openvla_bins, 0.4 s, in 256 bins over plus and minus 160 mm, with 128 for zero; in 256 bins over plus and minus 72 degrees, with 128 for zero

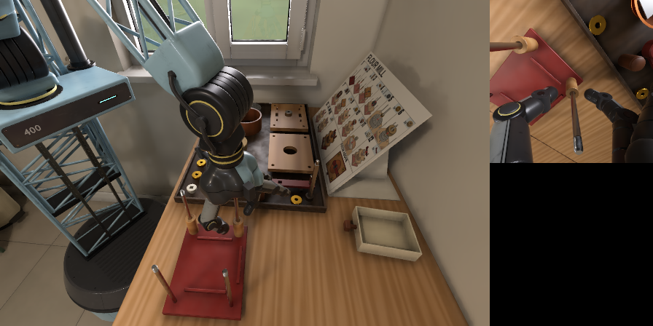R -20 119 521, 6 73 68, 77 -47 43, 44, tips 0 -35 176, 30 125 157, 0 32 178, -30 125 157. Camera 1364, -3 -75 -66

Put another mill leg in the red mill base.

128 89 94 128 128 128 74 128 128 128 128 128 128 128 128 128 128 128 128
